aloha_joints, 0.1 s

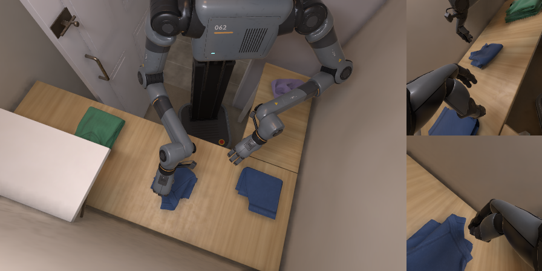R joints -1 19 -19 101 -10 -72 49, 528 -283 933, -4 -3 -100, 90 -43 -2, 0, tips 16 45 122, 24 52 125, 6 51 124, -13 52 121. L joints 18 51 -63 123 29 -46 18, 403 43 945, -2 -2 -100, -56 83 0, 59, tips 17 -9 124, 27 -84 125, 6 -85 125, -16 -85 121. Torso joints 835. Base. Camera 634 -217 1887, -32 11 -94, 11 99 8
[0.315, 0.898, -1.098, 2.144, 0.499, -0.800, 0.314, 0.62, 0.017, -0.009, 0.124, 0.027, -0.084, 0.125, 0.006, -0.085, 0.125, -0.016, -0.085, 0.121, -0.014, 0.338, -0.327, 1.770, -0.176, -1.249, 0.859, 0.00, 0.016, 0.045, 0.122, 0.024, 0.052, 0.125, 0.006, 0.051, 0.124, -0.013, 0.052, 0.121, 0.835, 0.000, 0.000, 0.000]

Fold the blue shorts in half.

[0.314, 0.897, -1.098, 2.144, 0.498, -0.800, 0.315, 0.62, 0.017, -0.009, 0.124, 0.027, -0.084, 0.125, 0.006, -0.085, 0.125, -0.016, -0.084, 0.121, -0.023, 0.348, -0.325, 1.779, -0.163, -1.238, 0.843, 0.00, 0.019, 0.061, 0.115, 0.023, 0.039, 0.119, 0.006, 0.046, 0.121, -0.013, 0.052, 0.121, 0.835, 0.000, 0.000, 0.000]
